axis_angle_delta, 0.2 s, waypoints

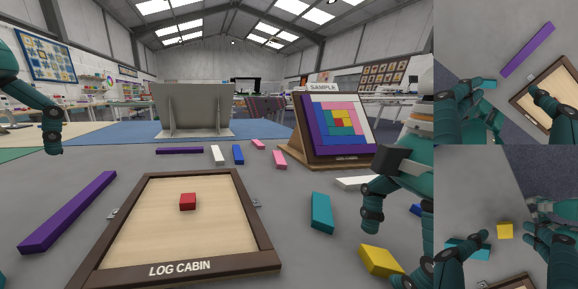R 351 -189 35, 0 0 -100, -98 20 0, 57, tips 0 -38 145, 12 37 147, -12 37 147. L 332 299 146, 1 1 -100, 82 -57 0, 75, tips 0 47 145, 12 -45 146, -12 -45 146. Base. Camera 201 11 217, 94 11 -33, 11 -99 0

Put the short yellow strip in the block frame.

right position: 0.0 0.1 -0.6; rotation: 0.07 -0.09 0.99 0.3; gripper: 5.8; thumb: 0.0 -0.1 0.0; index: 0.0 0.0 0.0; middle: 0.0 0.0 0.0
left gripper: 7.6; thumb: 0.0 0.0 0.0; index: 0.0 0.0 0.0; middle: 0.0 0.0 0.0
